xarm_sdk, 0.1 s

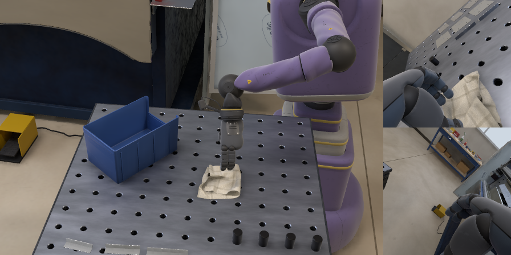R 412 37 1144, 0 0 -100, 100 0 0, 83, tips 17 -11 104, 26 92 107, 7 92 107. L 303 707 871, 1 -5 -100, 25 -97 5, 35, tips 17 -16 106, 26 -66 107, 7 -66 107. Camera 218 1809 1815, 13 -79 -60, -98 -18 2
right.set_servo_cartesian([412.1, 36.9, 1143.5, 179.8, 0.1, 90.0])
right.set_gripper_position(850)
right.move_thumb(16.7, -10.8, 104.2)
right.move_index(26.3, 91.8, 106.6)
right.move_middle(7.2, 91.8, 106.6)
left.set_servo_cartesian([302.8, 706.8, 871.4, 176.9, 0.2, 14.5])
left.set_gripper_position(355)
left.move_thumb(17.2, -16.2, 105.6)
left.move_index(26.3, -66.3, 106.6)
left.move_middle(7.2, -66.3, 106.6)

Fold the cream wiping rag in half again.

right.set_servo_cartesian([412.0, 36.9, 1143.5, 179.8, 0.1, 90.0])
left.set_servo_cartesian([322.6, 713.9, 853.3, 178.7, -0.3, 19.2])
left.set_gripper_position(294)
left.move_thumb(17.2, -18.1, 105.6)
left.move_index(26.3, -62.2, 106.5)
left.move_middle(7.2, -62.2, 106.5)
